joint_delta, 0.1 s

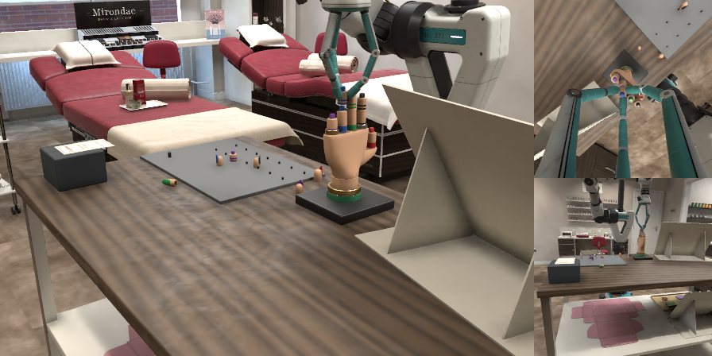R joints 134 21 -106 97 -55 86 61, 438 38 1089, 0 0 -100, -99 -14 0, 12, tips 0 -14 199, 11 6 198, -9 5 199. Torso joints 280. Base. Camera 1196 757 1285, -59 -74 -33, -78 63 -2

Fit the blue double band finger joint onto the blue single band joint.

R500500499500500499502488t500513496i484489493m516491493
